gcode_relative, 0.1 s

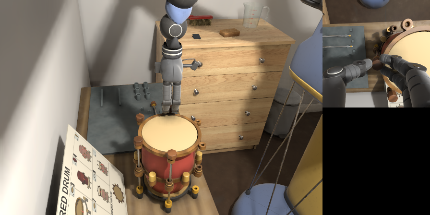R 696 -35 272, 0 1 -100, 14 99 1, 16, tips 0 -20 175, 15 16 177, -15 20 178. Base. Camera 889 672 782, -19 -79 -58, -98 21 3

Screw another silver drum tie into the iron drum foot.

G91 G1 X-0.6 Y0.8 Z0.0 A0.0 B0.0 C-10.6 S1.2
